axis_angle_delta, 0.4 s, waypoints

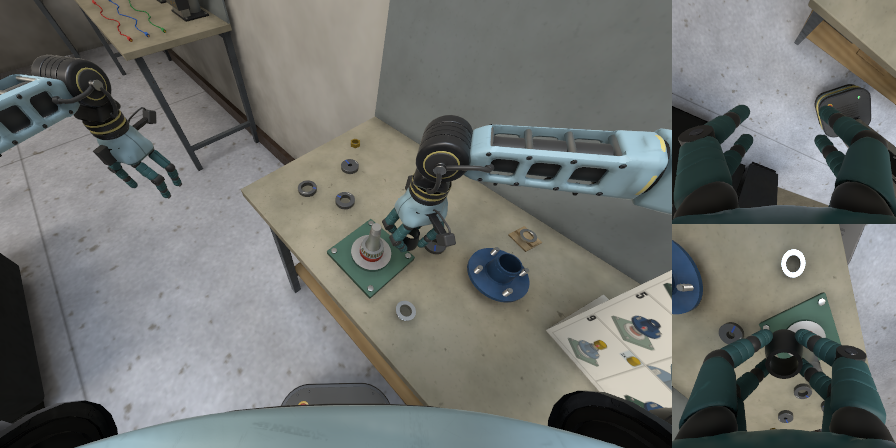R 413 -153 161, 0 -1 -100, -24 97 0, 22, tips 19 -19 131, 19 19 131, -19 19 131, -19 -19 131. L 549 394 187, 0 0 -100, -34 -94 0, 71, tips 19 44 131, 19 -43 131, -19 -44 131, -19 44 131. Base. Camera 127 -1 622, 57 -1 -82, -2 -100 0

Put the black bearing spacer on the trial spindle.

right position: 3.9 5.7 2.1; rotation: 0.42 0.01 0.91 1.0; gripper: 0.7; thumb: -0.1 1.0 -0.3; index: 0.0 -1.6 -0.6; middle: 0.0 -1.6 -0.6; ring: 0.0 1.5 -0.5
left position: 0.0 0.1 0.0; rotation: -0.95 0.30 -0.07 0.1; gripper: 7.2; thumb: 0.0 0.0 0.0; index: 0.0 0.0 0.0; middle: 0.0 0.0 0.0; ring: 0.0 0.0 0.0
base: 0.0 0.0 0.0
